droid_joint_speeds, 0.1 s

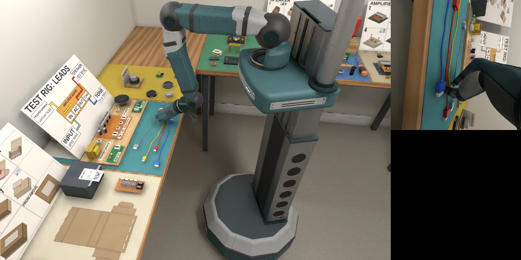R joints 25 81 116 -71 -58, 456 -203 816, 21 -65 -73, 95 31 0, 3, tips 20 32 124, 16 56 127, 6 44 72. Torso joints 829. Base. Camera 425 836 1711, -9 -72 -69, -99 14 -2

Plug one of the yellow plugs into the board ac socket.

[-0.03, 0.35, -0.15, -0.66, -0.49, 1.00, 0.000, 0.000, 0.000, 0.000, 0.000, 0.000, 0.000, 0.000, 0.000, 0.000, 0.000, 0.000, 0.00]
